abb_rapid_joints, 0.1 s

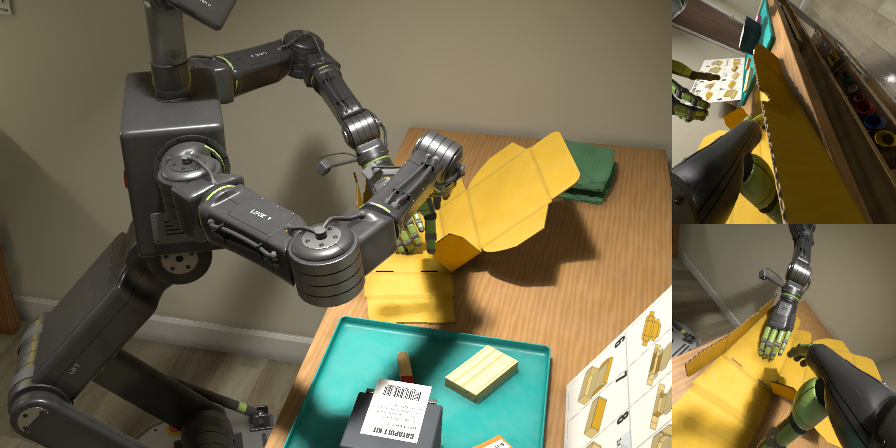R joints 95 62 -86 111 113 -62 -38, 431 -175 966, 10 2 -100, 15 99 3, 96, tips 15 -24 116, 21 115 119, 4 117 119, -12 114 118, -28 111 98. L joints 89 40 -105 116 66 -33 -18, 440 22 841, 45 -5 -89, 11 99 0, 96, tips 15 36 106, 21 -130 107, 4 -130 108, -13 -130 105, -30 -124 85. Torso joints 347. Base. Camera 67 -1422 1732, 14 85 -50, 98 -17 -2
T_ROB_R: MoveAbsJ [95.1,61.9,-86.1,110.6,113.3,-62.0,-37.7], vmax, fine, tool0;
T_ROB_R: g_MoveTo 96.0;
T_ROB_R: Set_thumb [15.0,-23.7,116.4];
T_ROB_R: Set_index [21.0,114.9,119.0];
T_ROB_R: Set_middle [4.3,117.0,119.2];
T_ROB_R: Set_ring [-12.3,113.8,117.5];
T_ROB_R: Set_little [-28.0,110.7,97.8];
T_ROB_L: MoveAbsJ [89.0,39.8,-105.5,116.3,66.0,-32.9,-17.8], vmax, fine, tool0;
T_ROB_L: g_MoveTo 96.0;
T_ROB_L: Set_thumb [14.9,36.1,105.8];
T_ROB_L: Set_index [21.0,-129.6,107.1];
T_ROB_L: Set_middle [4.1,-129.9,108.1];
T_ROB_L: Set_ring [-12.8,-130.2,105.0];
T_ROB_L: Set_little [-30.3,-124.1,84.6];
Set_torso [346.8];
Set_base [0.0,0.0,0.0];

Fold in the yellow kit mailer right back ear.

T_ROB_R: MoveAbsJ [93.8,54.7,-84.9,98.3,120.7,-68.0,-41.8], vmax, fine, tool0;
T_ROB_R: Set_thumb [15.0,-18.4,119.3];
T_ROB_R: Set_index [21.0,102.6,124.9];
T_ROB_R: Set_middle [4.3,105.1,125.1];
T_ROB_R: Set_ring [-12.3,102.0,121.6];
T_ROB_R: Set_little [-28.0,100.6,104.3];
T_ROB_L: MoveAbsJ [89.0,38.8,-105.8,115.8,64.7,-34.9,-16.7], vmax, fine, tool0;
T_ROB_L: Set_thumb [15.1,36.0,105.9];
T_ROB_L: Set_index [23.4,-118.3,114.1];
T_ROB_L: Set_middle [4.5,-130.0,108.4];
T_ROB_L: Set_ring [-12.7,-130.4,104.9];
T_ROB_L: Set_little [-30.3,-125.0,83.3];
